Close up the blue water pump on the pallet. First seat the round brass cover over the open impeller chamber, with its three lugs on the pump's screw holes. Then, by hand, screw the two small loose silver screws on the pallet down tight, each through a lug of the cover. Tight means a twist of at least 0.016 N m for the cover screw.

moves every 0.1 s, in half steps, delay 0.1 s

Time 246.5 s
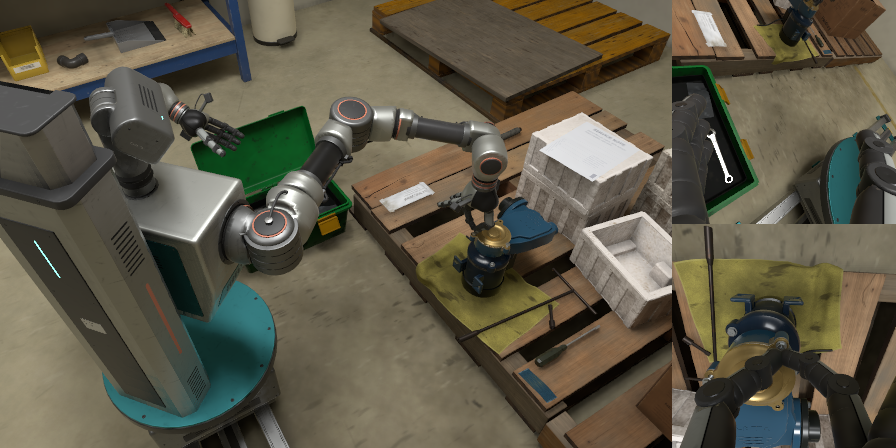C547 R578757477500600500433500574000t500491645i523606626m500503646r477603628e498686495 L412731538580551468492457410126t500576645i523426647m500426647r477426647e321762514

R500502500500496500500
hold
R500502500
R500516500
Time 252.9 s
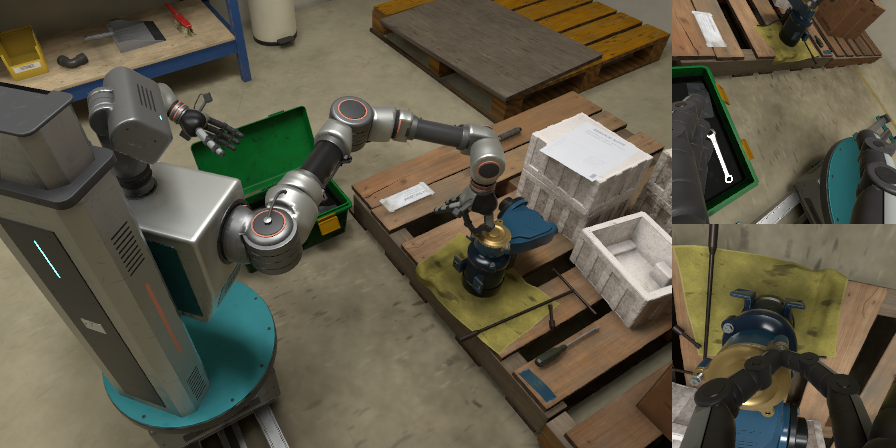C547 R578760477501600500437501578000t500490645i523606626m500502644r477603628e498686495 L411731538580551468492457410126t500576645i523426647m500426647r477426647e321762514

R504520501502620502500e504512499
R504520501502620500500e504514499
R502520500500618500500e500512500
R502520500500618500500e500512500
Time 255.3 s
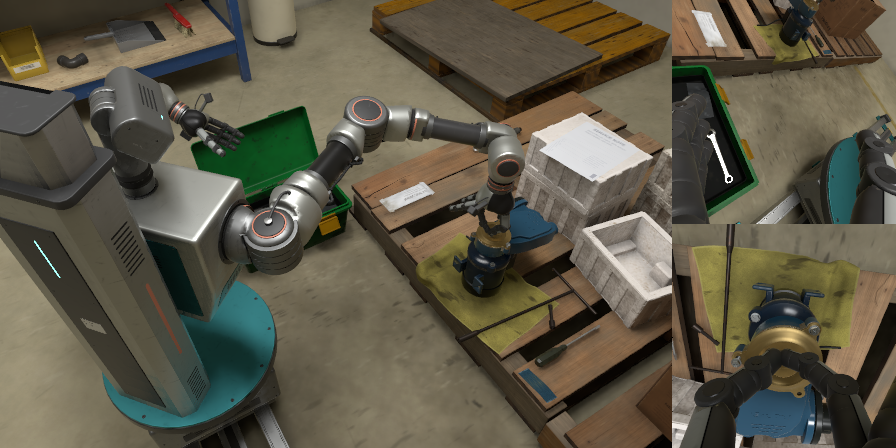C547 R590755470500600500441500581000t500490645i523606626m500503645r477603628e512684487 L412731538580551468492457410126t500576645i523426647m500426647r477426647e321762514

R544504472500518498500
R524500485500510498500
hold
hold
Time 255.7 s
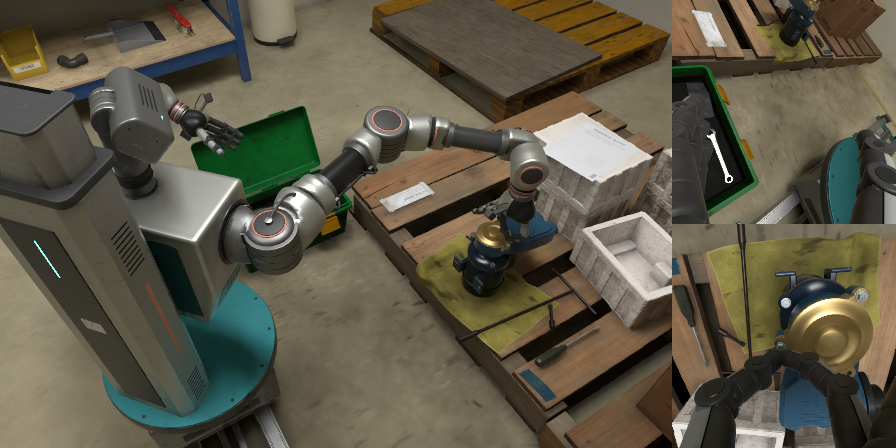C547 R598755465500600499451500587000t500490645i523606626m500503645r477603628e517685483 L412731538580551468492457410126t500576645i523426647m500426647r477426647e321762514

hold
R500518502
R500530502502508500500
R500524502502548502500
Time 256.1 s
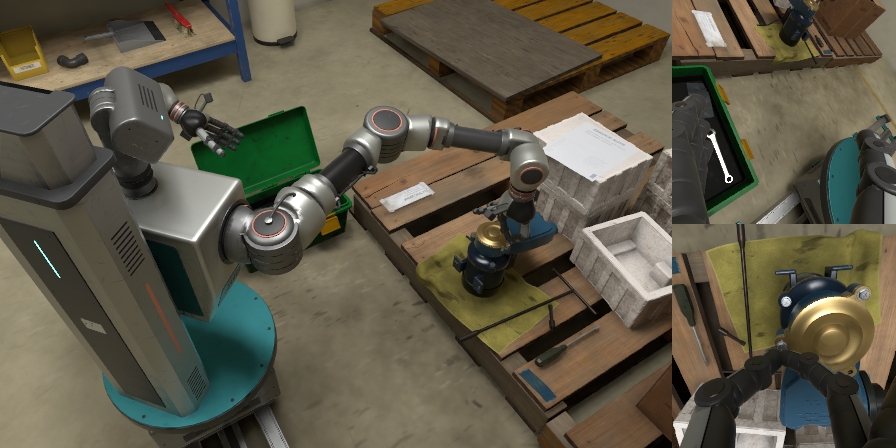C547 R598758465500600500452500588000t500490645i523606626m500503645r477603628e517687483 L412731538580551468492457410126t500576645i523426647m500426647r477426647e321762514

R502508502500594500500e502504498
R502510500500614500500
R502510500502618500500
R502510498500620500500
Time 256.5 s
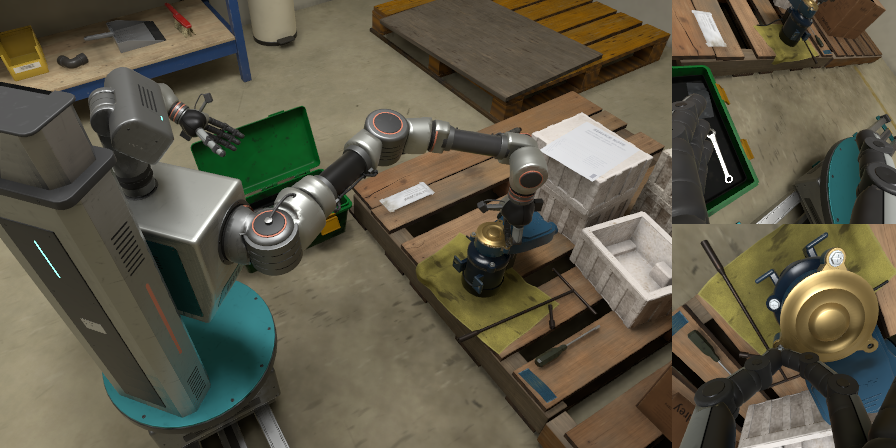C547 R598758465500600500507500600000t500491645i523606626m500503646r477603628e518688483 L412731538580551468492457410126t500576645i523426647m500426647r477426647e321762514

R502510498500620502500e505508497
R502510498502620500500e502502498
R500510498502618500500e502504498
R500510498500618500500e500508500
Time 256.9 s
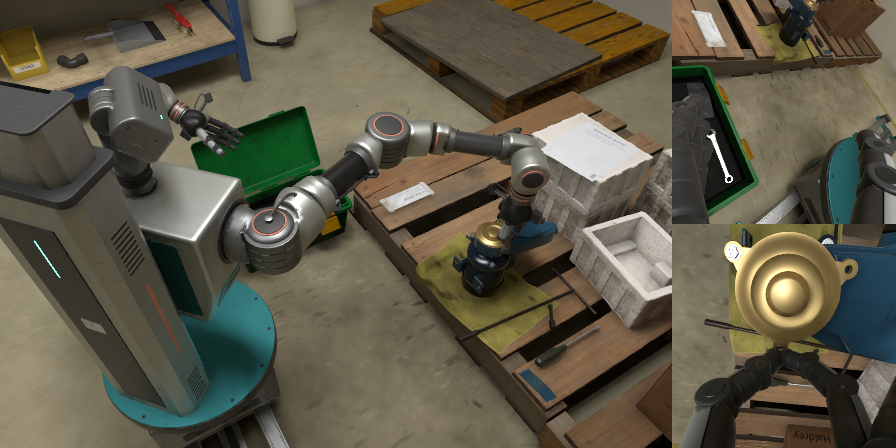C547 R599758465500600500588500547000t500491645i523606626m500503646r477603628e518689482 L412731538580551468492457410126t500576645i523426647m500426647r477426647e321761513

R500510498500620500500e500510502
R498510498500620500500e497508504
R498510498500618500500e500506502
R496510497500618500500e497504504
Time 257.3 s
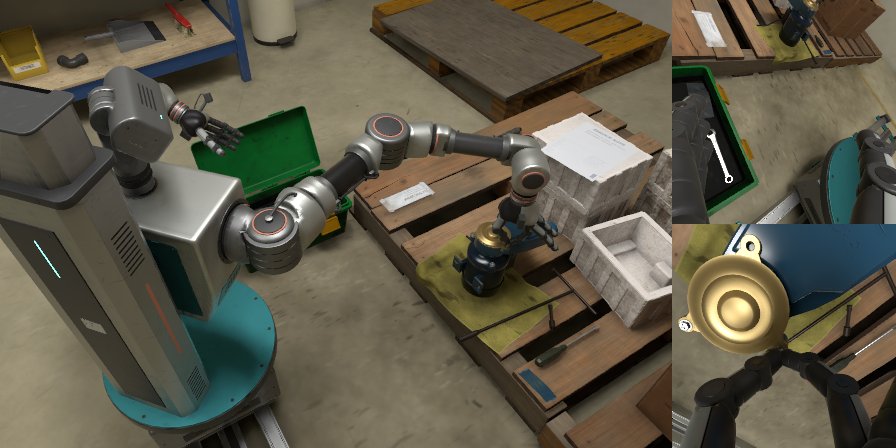C547 R599758464500600500596500471000t500491645i523606626m500503646r477603628e518690482 L412731538580551468492457410126t500576645i523426647m500426647r477426647e321761513

R496510499500618500500
R496510499500620500500
R496510499502620500500
R496510501502618500500e500502502
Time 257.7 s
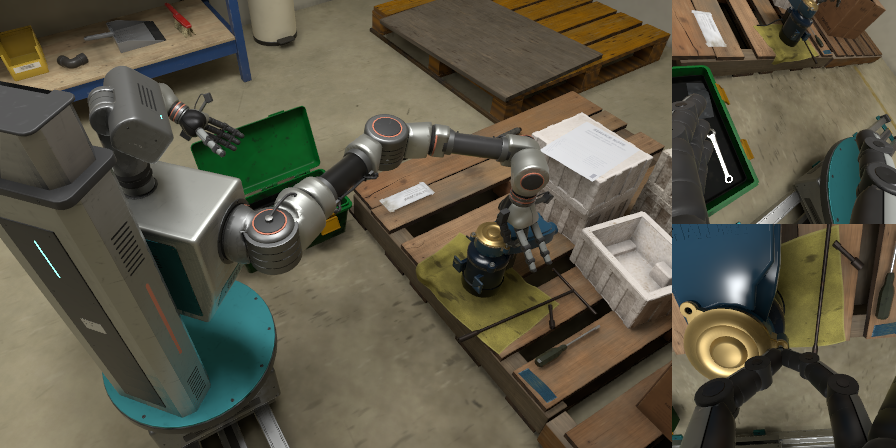C547 R598758464500600500537500407000t500491645i523606626m500503646r477603628e518691483 L412731538580551468492457410126t500576645i523426647m500426647r477426647e321761513

R496510501500618502500e496498501
R497510504500620502500
R497510504500620502500
R497510504500618500500
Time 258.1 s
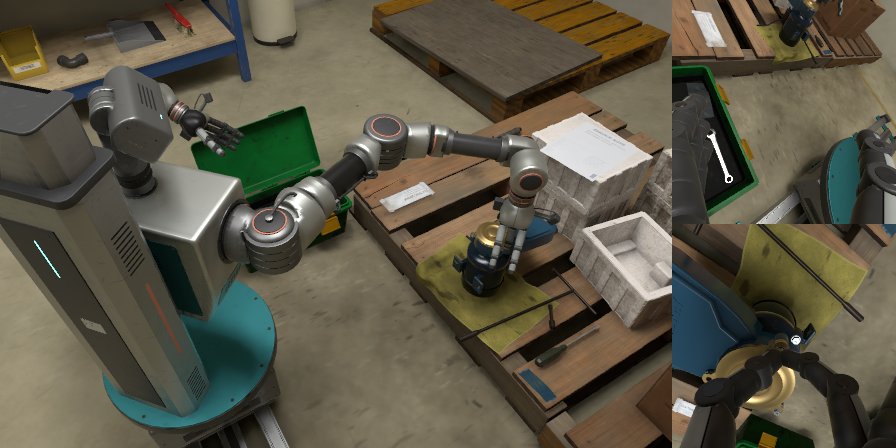C547 R598758464500600500450500413000t500491645i523606626m500503646r477603628e517691483 L412731538580551468492457410126t500576645i523426647m500426647r477426647e321761513

R497508504500610500500e495502503
R499500504500568502500
R500490502500516502500
R500488500500456500500
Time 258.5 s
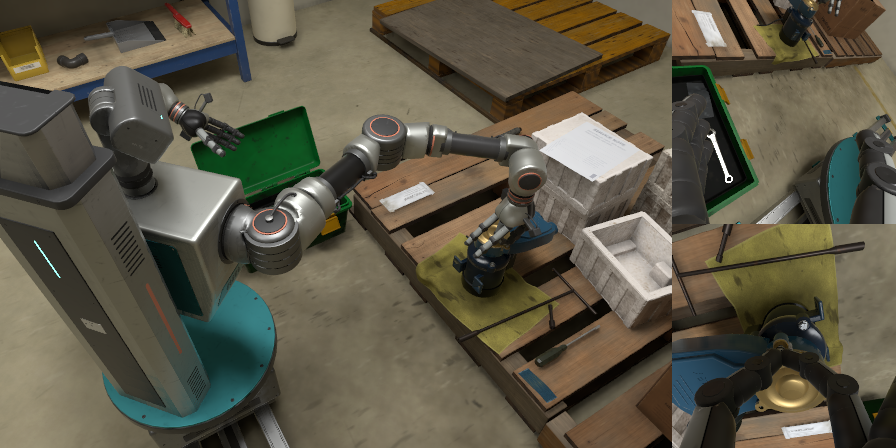C547 R597758464500600500405500469000t500491645i523606626m500503646r477603628e517691483 L412731538580551468492457410126t500576645i523426647m500426647r477426647e321762513

R500490498500406500500
R502496498500386500500e502494500
R504498499500382500500
R502496498500382500500e505490497 Le500500500
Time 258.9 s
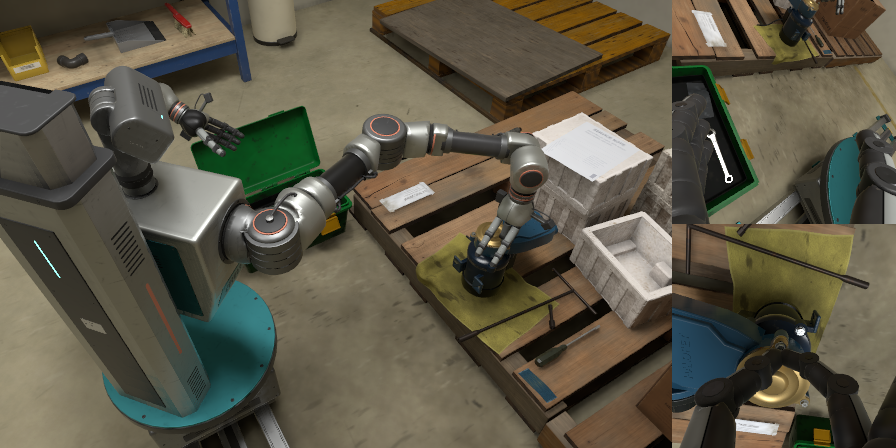C547 R597756464500600500437500423000t500491645i523606626m500503646r477603628e517691483 L412731538580551468492457410126t500576645i523426647m500426647r477426647e321761513

R502498498500382500500
R502496500500382500500
R504498501500382500500e505494497
R504500501500382500500
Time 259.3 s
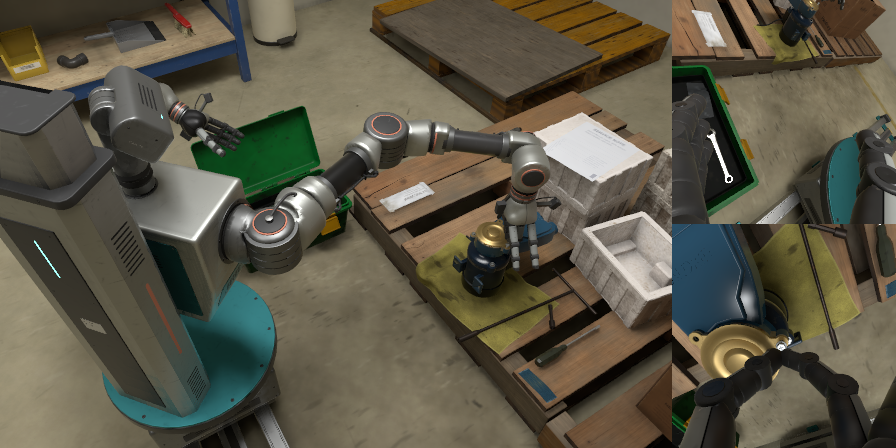C547 R598756464500600500521500402000t500491645i523606626m500503646r477603628e518690483 L412731538580551468492457410126t500576645i523426647m500426647r477426647e321761513

R502500502500382500500
R502502502500382500500e502496498
R502500502500384500500
R500500502500384500500e500494500
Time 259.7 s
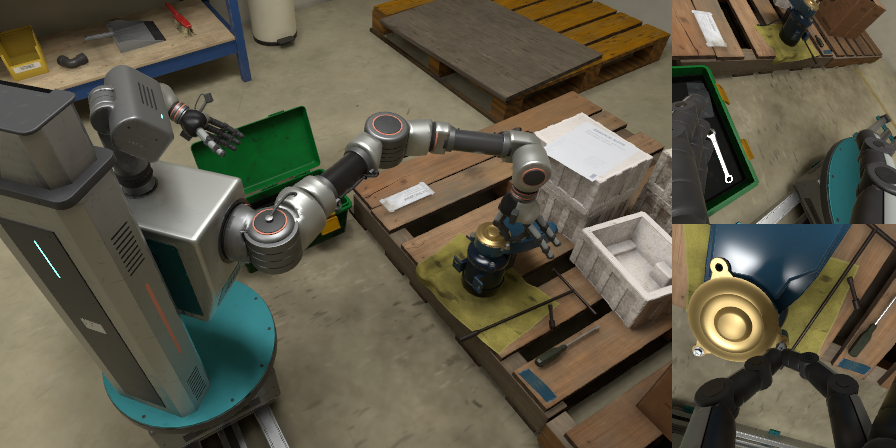C547 R599756464500600500590500456000t500491645i523606626m500503646r477603628e518689482 L412731538580551468492457410126t500576645i523426647m500426647r477426647e321761513

R499502504500382500500
R499500504500382500500e500494500
R498500502500382500500
R498500502500382500500e500490500
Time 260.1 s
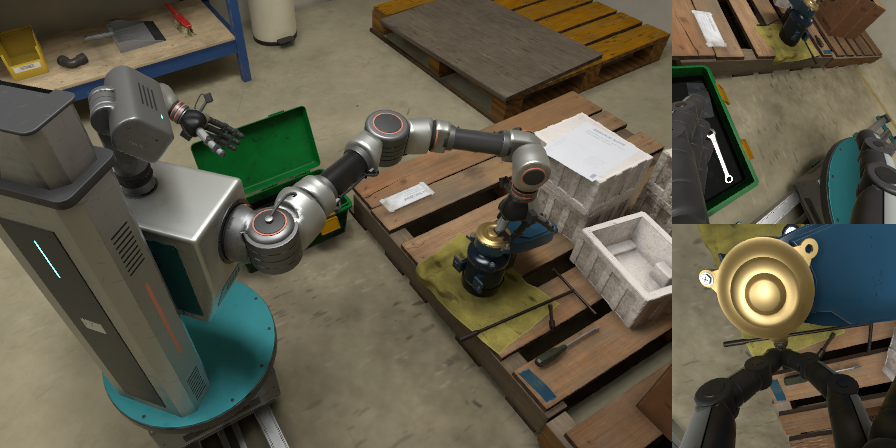C547 R599756465500600500591500542000t500491645i523606626m500503646r477603628e518687483 L412731538580551468492457410126t500576645i523426647m500426647r477426647e321761513

R498500502500382502500
R498500502500382500500
R498500500500382500500e496492501
R498500500500382500500
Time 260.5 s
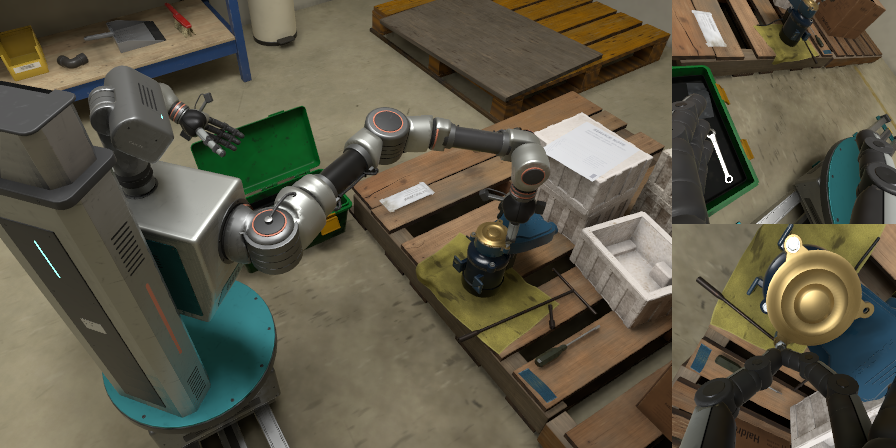C547 R598756466500600500523500597000t500491645i523606626m500503646r477603628e518686483 L412731538580551468492457410126t500576645i523426647m500426647r477426647e321761513

R496500499500392500500e500492500
R498500500500432500500
hold
hold
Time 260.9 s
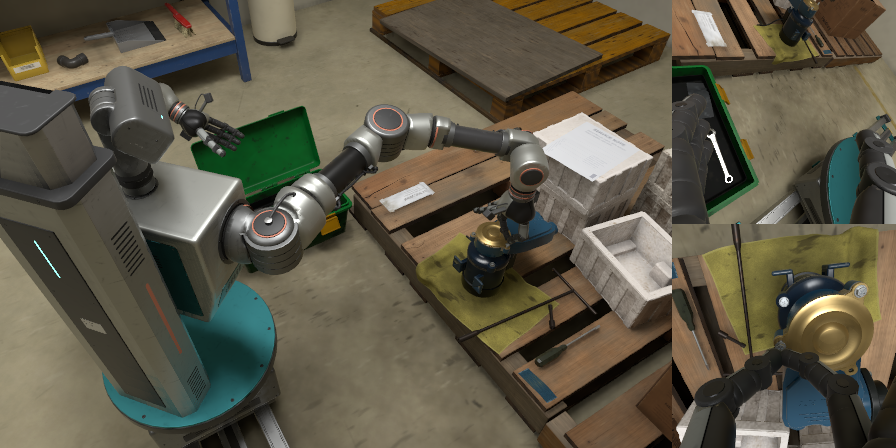C547 R598756465500600501451499587000t500491645i523606626m500503646r477603628e517684483 L412731538580551468492457410126t500576645i523426647m500426647r477426647e321762514

hold
R500516500
R500528500500508500500
R502522500500550500500
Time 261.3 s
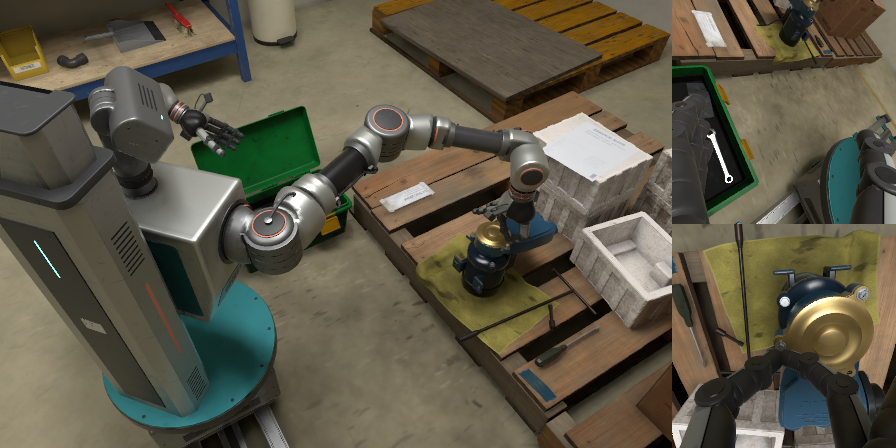C547 R598757465500600500451500587000t500491645i523606626m500503646r477603628e518685483 L412731538580551468492457410126t500576645i523426647m500426647r477426647e321761514

R502510500500594500500e500508500
R502510500500614502500e502508498
R502510498500618500500e500508500
R502510498500620500500e500510500
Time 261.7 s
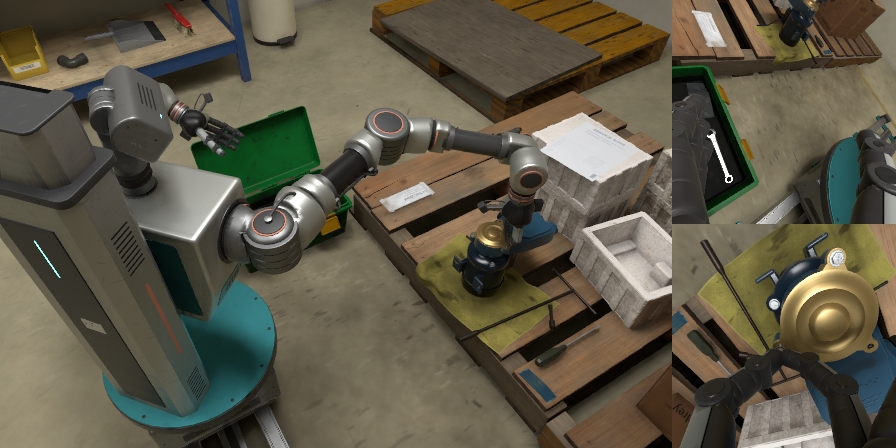C547 R598758465500600500507500600000t500491645i523606626m500503646r477603628e518687482 L412731538580551468492457410126t500576645i523426647m500426647r477426647e321761513

R500510498502620500500e500508500
R500510498502620500500e500508500
R500510498500620502500e502510498
R498510498500620502500e500510500
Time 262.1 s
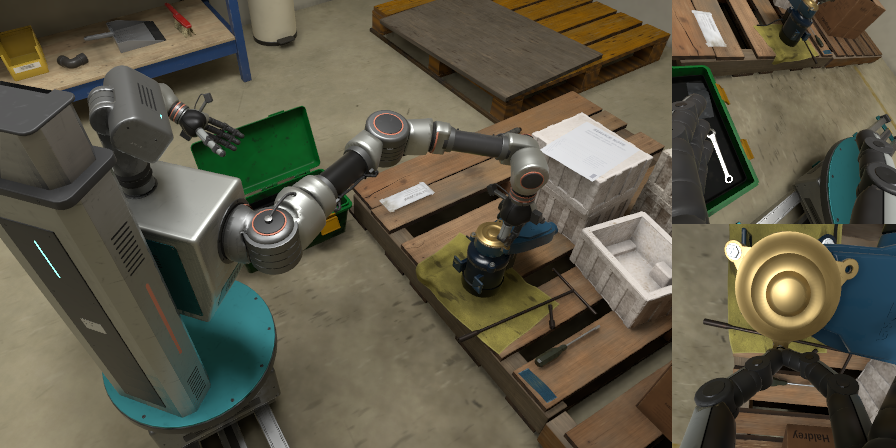C547 R599758465501600500582499557000t500491645i523606626m500503646r477603628e518688482 L412731538580551468492457410126t500576645i523426647m500426647r477426647e321761513

R498510498500618500500e498508502
R498510498500618500500e498508502
R498510500500620500500e498508502
R496510499500620500500e497510504
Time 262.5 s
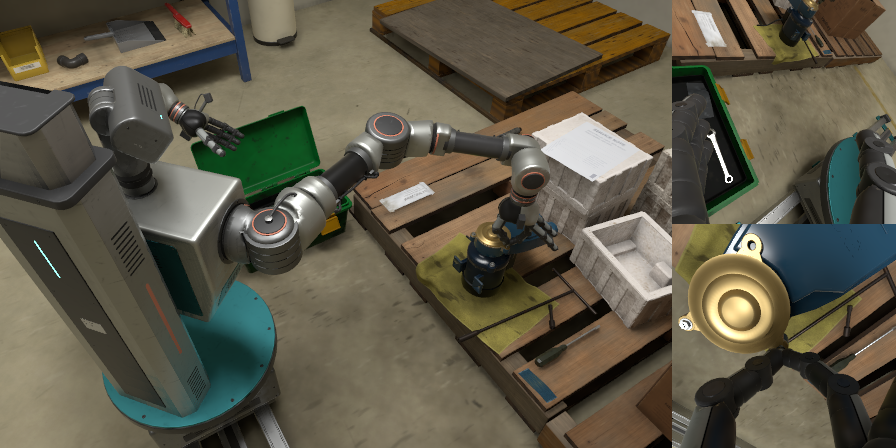C547 R599758464500600500596500471000t500491644i523606626m500503646r477603628e518689482 L412731538580551468492457410126t500576645i523426647m500426647r477426647e321761513

R496510499500618500500e497508504
R496510499500618500500e497506504
R496510501500620500500e497506504
R498510502500620500500e498508502
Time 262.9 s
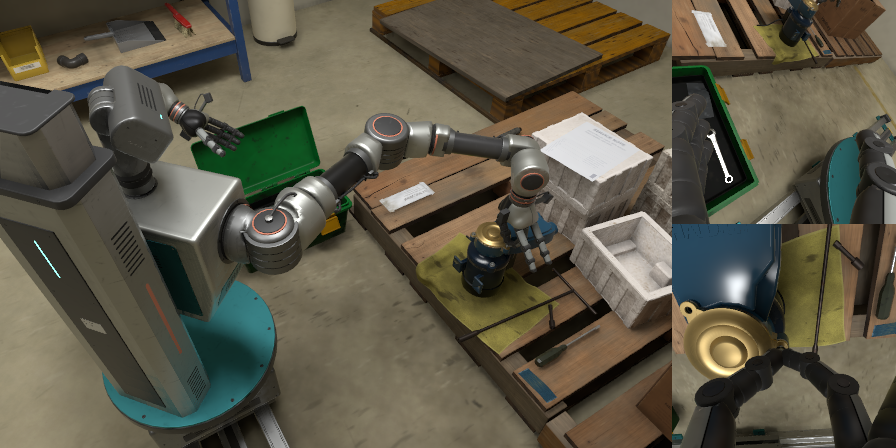C547 R598759464500600500537500407000t500491644i523606626m500503646r477603628e518690483 L412731538580551468492457410126t500576645i523426647m500426647r477426647e321761513

R497510504502620500500e500506502
R497510504502620500500e498508502
R497510504500618502500e496506501
R497510504500618502500e498506502
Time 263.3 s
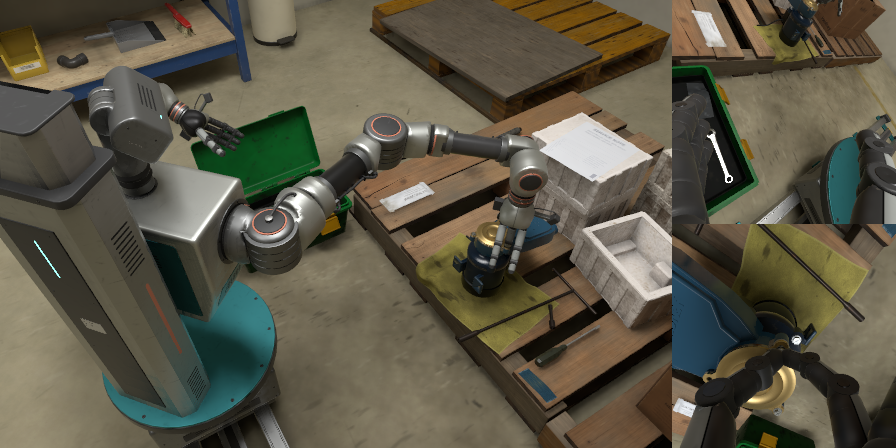C547 R598759464500600500441500419000t500491644i523606626m500503646r477603628e517691483 L412731538580551468492457410126t500576645i523426647m500426647r477426647e321761513

R499508504500610500500e496510501
R499500504500570500500e500500502
R500492502500518502500
R500490500500454500500
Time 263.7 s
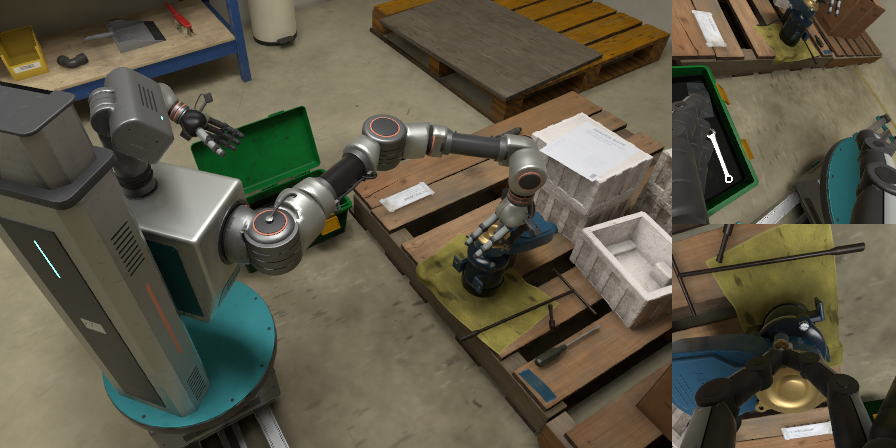C547 R597758464500600500405500469000t500491645i523606626m500503646r477603628e517691484 L412731538580551468492457410126t500576645i523426647m500426647r477426647e321762514

R502492498500406500500
R502494498500386500500e502494498
R502496498500382500500
R502496500500382500500e502492498 Le500498500
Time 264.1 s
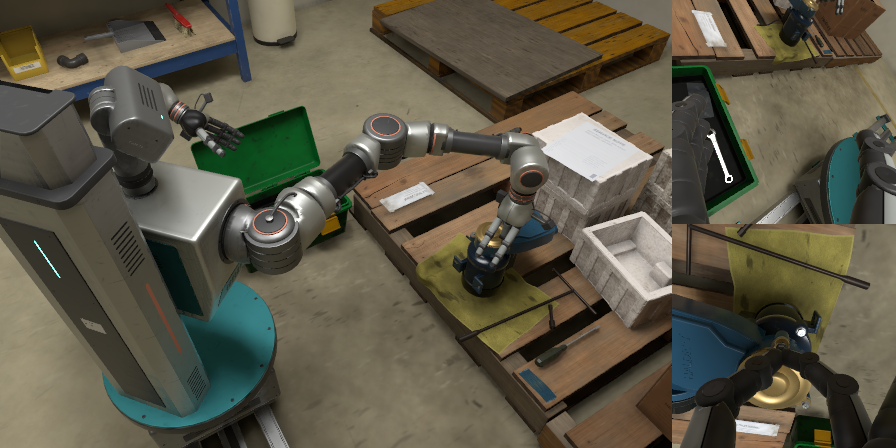C547 R598757464500600500437500423000t500491645i523606626m500503646r477603628e517690483 L412731538580551468492457410126t500576645i523426647m500426647r477426647e321761513

R502498500500382500500
R502496500500382500500
R502498500500382500500e505492497
R502500500500382500500
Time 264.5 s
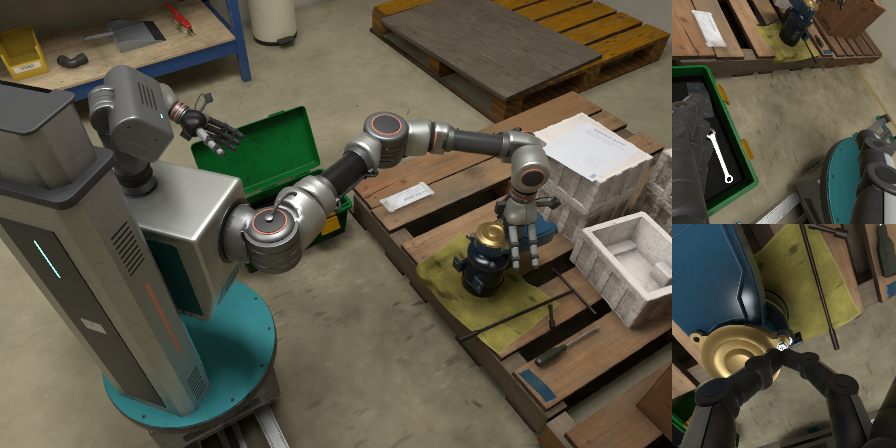C547 R598756464500600500532500405000t500491645i523606626m500503646r477603628e518688483 L412731538580551468492457410126t500576645i523426647m500426647r477426647e321761513

R502500500500384500500
R502500502500384500500e502494498
R500502502500382500500
R500500502500382500500e500494500
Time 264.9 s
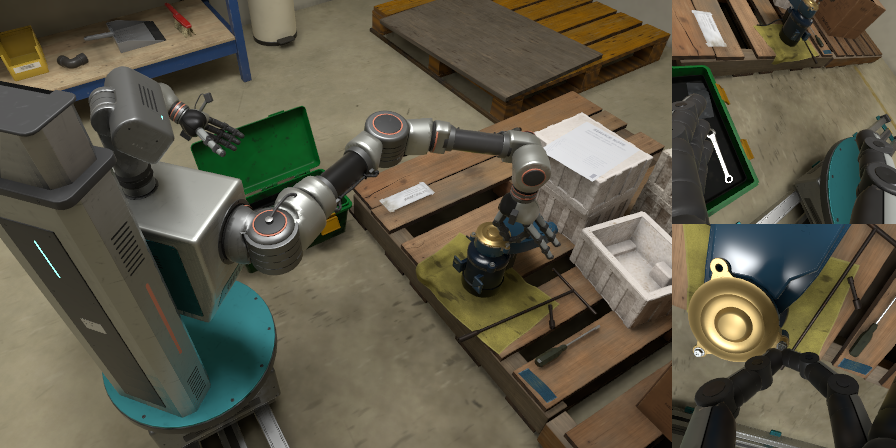C547 R599756465500600500594500466000t500491645i523606626m500503646r477603628e518688483 L412731538580551468492457410126t500576645i523426647m500426647r477426647e321761514

R500500502500382500500
R500500502500382500500e502490498
R498502502500382500500
R498500502500382500500
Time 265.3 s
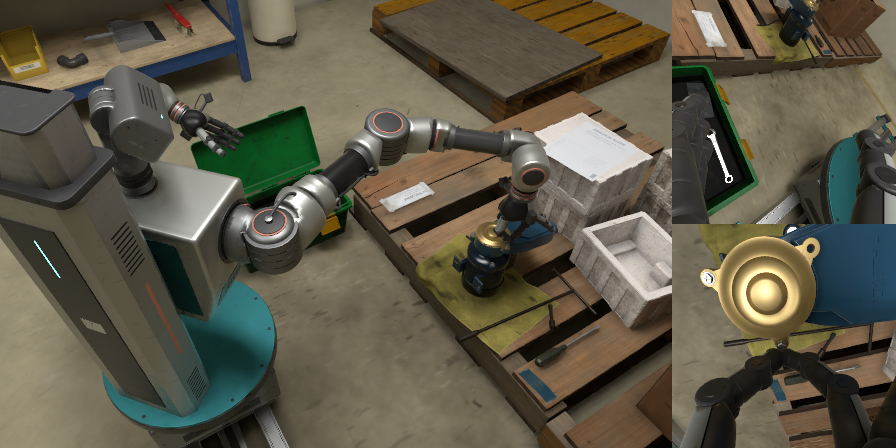C547 R598756465500600500585500552000t500491645i523606626m500503646r477603628e518686483 L412731538580551468492457410126t500576645i523426647m500426647r477426647e321762514

R498500502500382500500e500492500
R500500502500382500500
R498498500500384500500e502490498
R498500500498384500500
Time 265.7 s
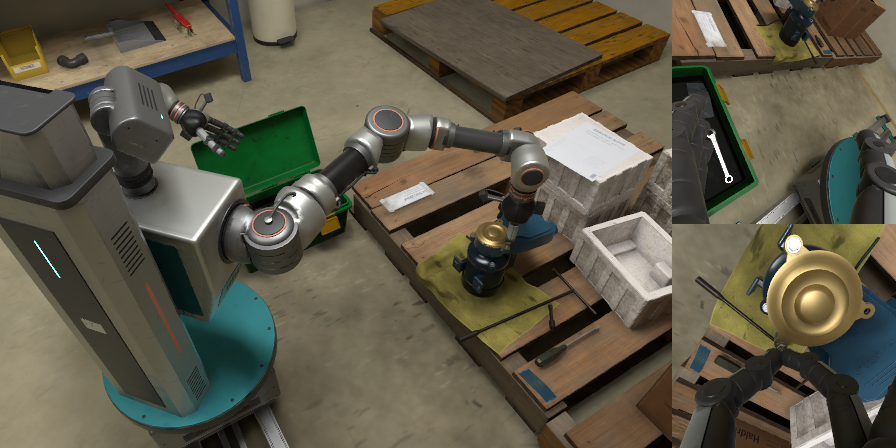C547 R598756465500600501523499597000t500491645i523606626m500503646r477603628e518685483 L412731538580551468492457410126t500576645i523426647m500426647r477426647e321761513

R498500500498390500500e500492500
R498502500500430500500
hold
R500500500
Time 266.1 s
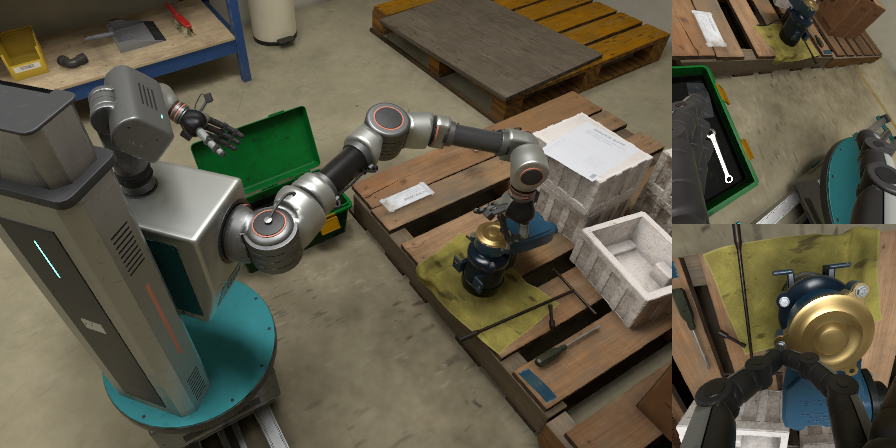C547 R598756465500600500452500587000t500491645i523606626m500503646r477603628e518683483 L412731538580551468492457410126t500576645i523426647m500426647r477426647e321761513

hold
R500502500
R500514500
R500526500500508500500
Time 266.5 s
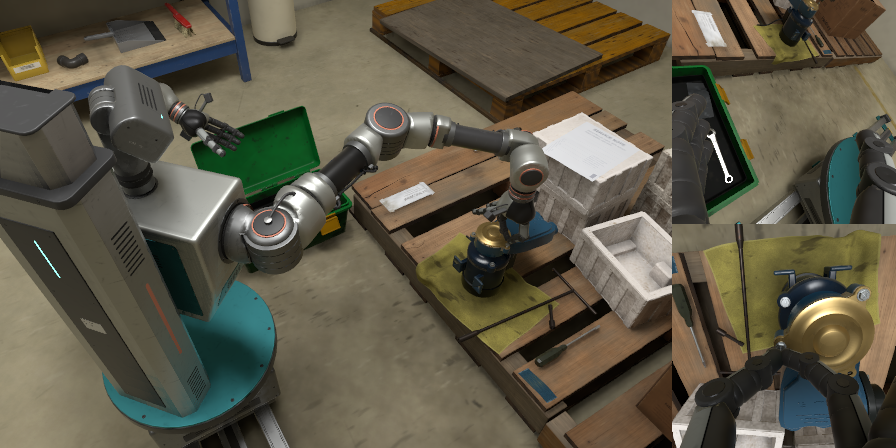C547 R598757465500600500451500587000t500491645i523606626m500503646r477603628e518683483 L412731538580551468492457410126t500576645i523426647m500426647r477426647e321761513

R502520500500550500500
R502510502500594500500e504512499
R502510500500614502500e502510498
R502510500500618500500e504510499
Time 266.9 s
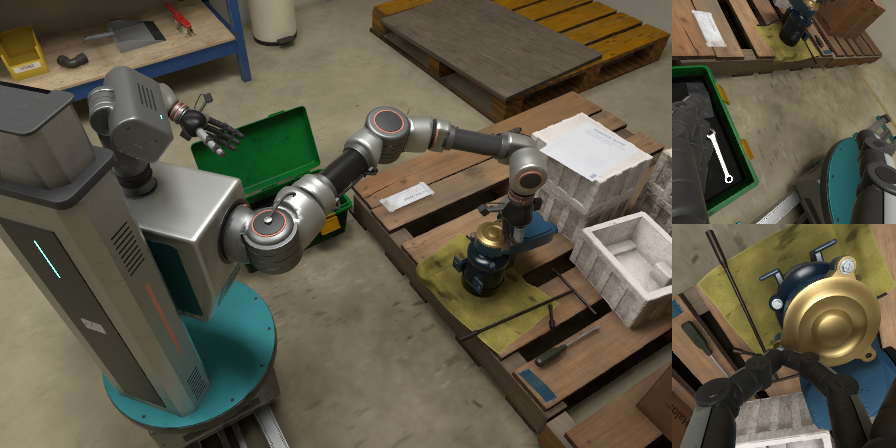C547 R598759465500600500496500600000t500491645i523606626m500503646r477603628e518686483 L412731538580551468492457410126t500576645i523426647m500426647r477426647e321761513

R502510498500620500500e500510500
R502510498502620500500e502508498
R500510498502620500500e504512499
R500510498500620500500e498510502
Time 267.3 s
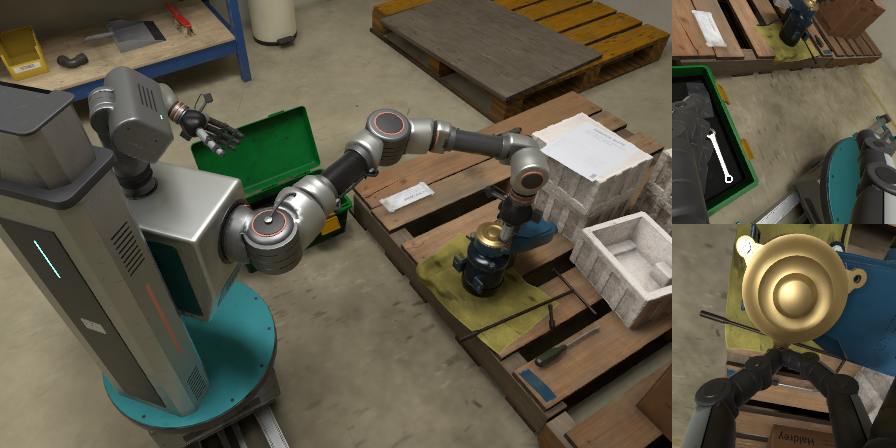C547 R599759465500600500582500557000t500491645i523606626m500503646r477603628e518688482 L412731538580551468492457410126t500576645i523426647m500426647r477426647e321762514

R500510498500618500500e498510502
R498510498500618500500e502512500
R498510498500620502500e500510500
R498510498502620500500e498506502
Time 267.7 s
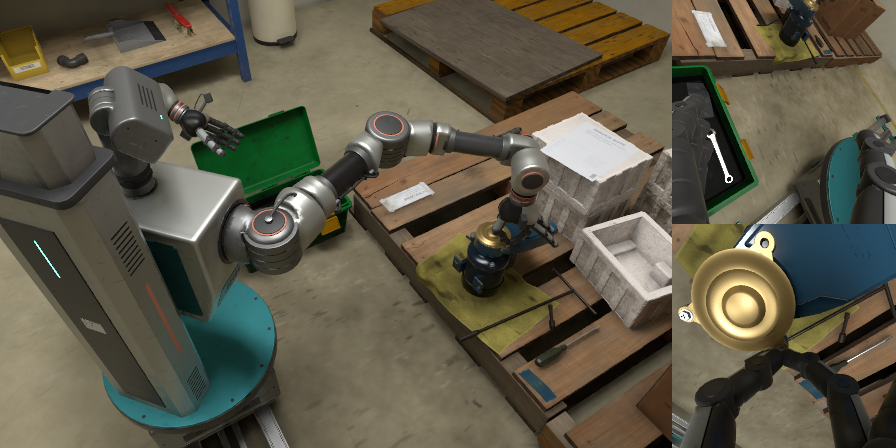C547 R599759465500600500598500482000t500491645i523606626m500503646r477603628e518689482 L412731538580551468492457410126t500576645i523426647m500426647r477426647e321761513

R496510499500618500500e498506502
R496510499500618500500e495508503
R496510499500620500500e497512504
R496510501500620502500e498508502
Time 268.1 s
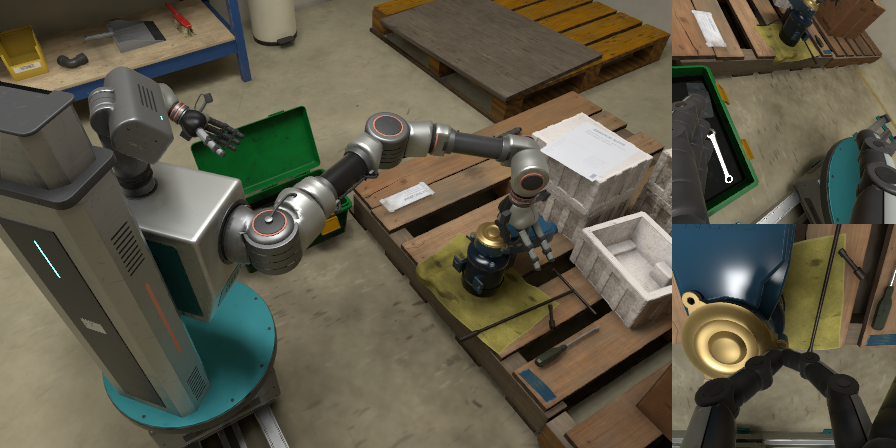C547 R598759464501600500547500412000t500491645i523606626m500503646r477603628e518689482 L412731538580551468492457410126t500576645i523426647m500426647r477426647e321762514

R496510501500618502500e500506502
R496510501500618500500e497506504
R495510503500620500500e495508503
R497510504502620500500e498508502
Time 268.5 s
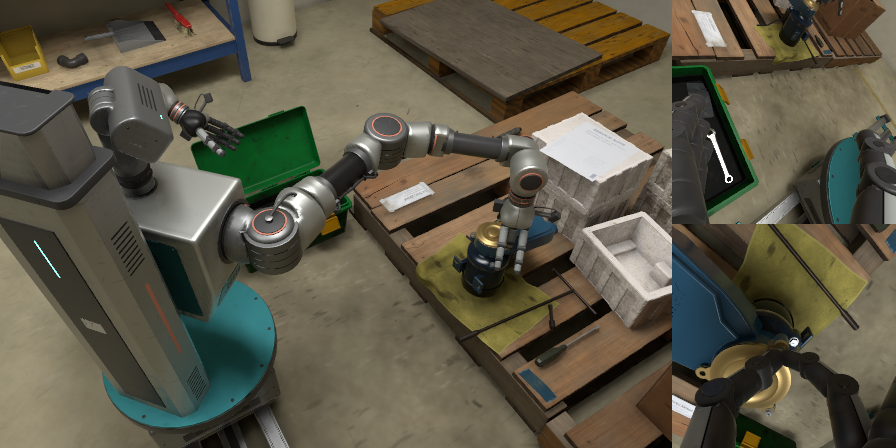C547 R598759464500600500450500413000t500491645i523606626m500503646r477603628e517690483 L412731538580551468492457410126t500576645i523426647m500426647r477426647e321761513

R497510504502618500500e500506502
R497508504500610502500e500506500
R499500504500570502500
R500490502500518500500
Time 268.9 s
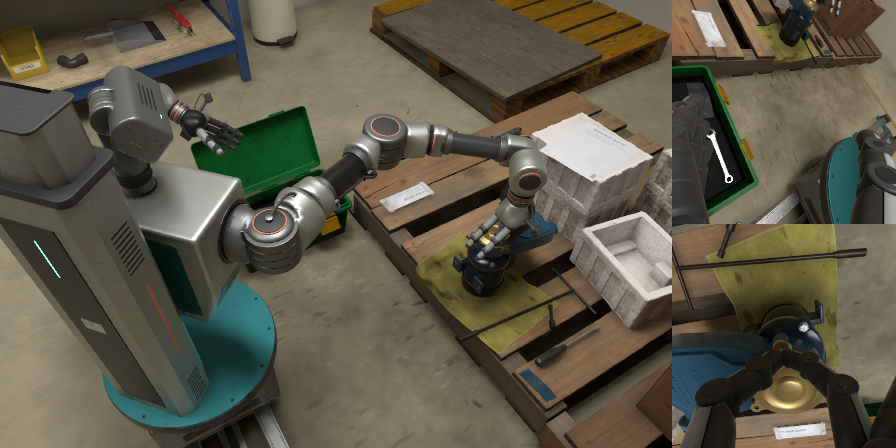C547 R597759464500600500406500466000t500491645i523606626m500503646r477603628e517691483 L412731538580551468492457410126t500576645i523426647m500426647r477426647e321761513

R500488500500454500500
R500492500500406500500e502492498 Le500500502
R502496498500386500500e502492498
R502496498500382500500
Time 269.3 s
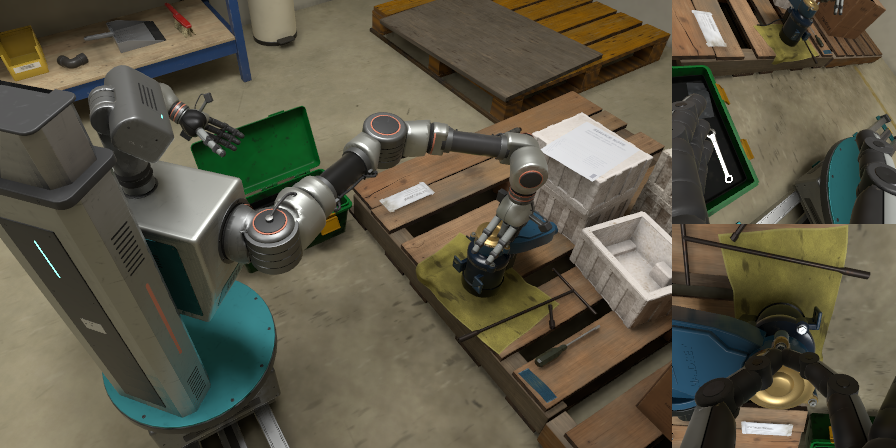C547 R597757464500600500428500430000t500491645i523606626m500503646r477603628e517690483 L412731538580551468492457410126t500576645i523426647m500426647r477426647e321761513

R502496498500382500500e505492497
R502498500500382500500
R502498500500382500500
R504498501500382500500e500490498
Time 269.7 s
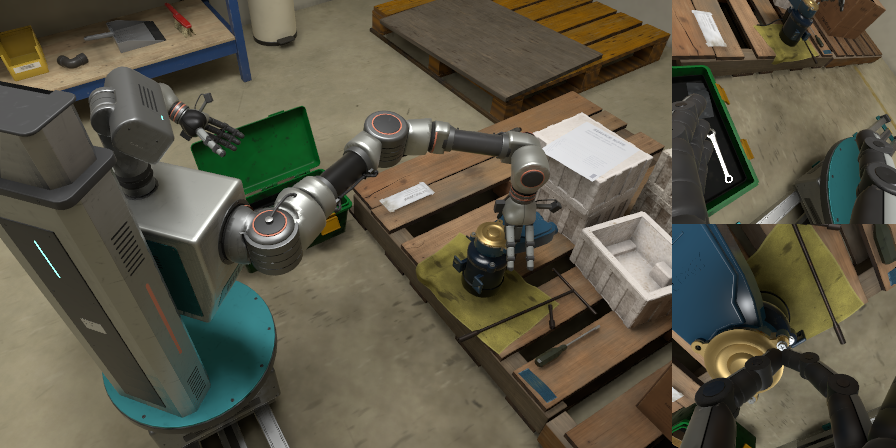C547 R598756464500600500510500401000t500491645i523606626m500503646r477603628e518689483 L412731538580551468492457410126t500576645i523426647m500426647r477426647e321762514

R504500501500382500500
R502500502500382500500
R500502502500384500500e500496500
R500500502500384500500
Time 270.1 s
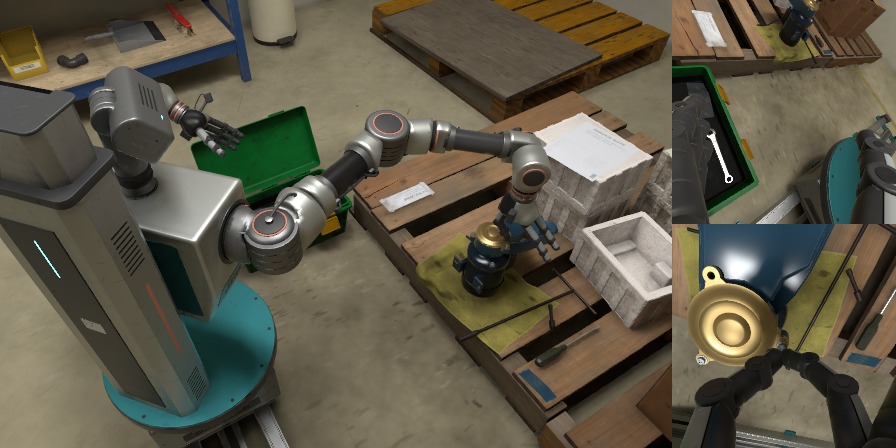C547 R598756464500600500584500446000t500491645i523606626m500503646r477603628e518688482 L412731538580551468492457410126t500576645i523426647m500426647r477426647e321761514

R500498502500382500500e502488498
R500500502500382500500
R500500502500382500500
R500502502500382500500
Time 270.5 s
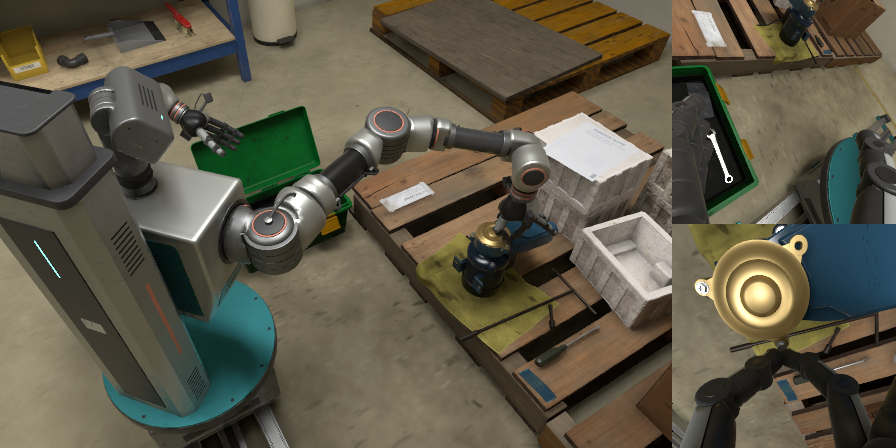C547 R598756465500600500595500532000t500491645i523606626m500503646r477603628e518686482 L412731538580551468492457410126t500576645i523426647m500426647r477426647e321761514

R498500502500382500500e500492500
R498500502500382500500
R498500502500382500500e498488500
R498500502500382500500
